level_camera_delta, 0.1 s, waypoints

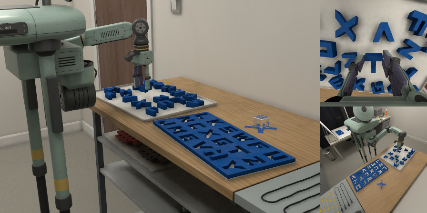R -83 444 1735, 1 100 1, -67 0 75, 46. Base. Camera 517, -1 30 95, 100 2 0

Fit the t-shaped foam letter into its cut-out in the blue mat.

R543493419500455498499 B500500500
